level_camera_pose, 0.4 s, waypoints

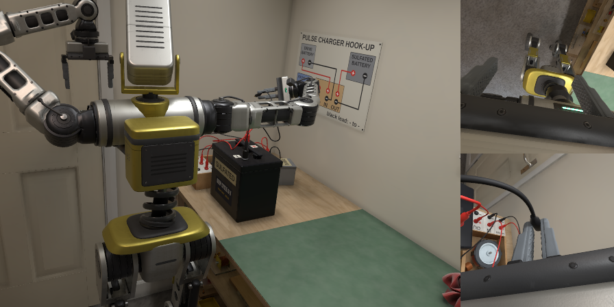R 150 319 1553, -95 25 18, -16 -91 38, 12. L -404 237 1128, 0 100 0, 89 0 45, 110. Base. Camera 754, 3 35 93, 100 -7 0
R538580638405525518484409538012 L399559532500600500589500545110 B500500500

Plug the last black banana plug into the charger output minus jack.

R533554628401510513489401491000
